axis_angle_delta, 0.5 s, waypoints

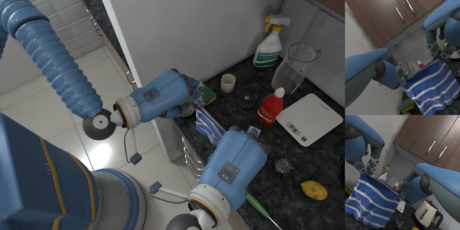R 726 -335 261, 59 20 -78, 74 25 62, 0, tips 25 64 198, 42 80 200, 11 81 199, -18 69 90. L 698 -145 261, 61 2 -79, -79 -3 -61, 0, tips 25 -63 199, 41 -80 200, 11 -82 200, -18 -69 90. Camera 488 -458 865, 17 46 -87, 85 -52 -10

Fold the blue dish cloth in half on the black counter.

right position: -0.8 0.0 -0.2; thumb: 0.4 3.5 -1.4; index: -0.5 -1.6 -0.7; middle: -0.2 -1.6 -0.9; ring: 0.0 0.0 0.0
left position: -0.8 0.0 -0.3; rotation: 0.90 -0.09 -0.43 0.1; thumb: 0.5 -3.6 -1.5; index: -0.4 1.6 -0.7; middle: -0.2 1.6 -0.9; ring: 0.0 0.0 0.0
